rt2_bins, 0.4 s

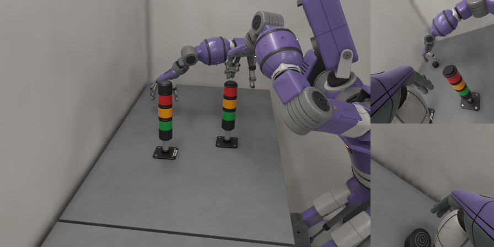R 686 -426 72, 0 0 -100, 98 -22 0, 92, tips 15 -6 124, 23 100 126, 6 100 125, -10 40 66. L 439 10 309, 0 0 -100, -51 86 -1, 91, tips 15 7 124, 24 -100 126, 7 -100 125, -10 -40 66. Base. Camera 683 1193 718, -5 -90 -43, -100 5 1

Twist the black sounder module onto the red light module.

0 127 128 106 128 128 126 10 128 128 128 128 128 128 128 128 128 128 128 128 125 188 126 129 128 165 12 128 128 128 128 128 128 128 128 128 128 128 128 128 128 128
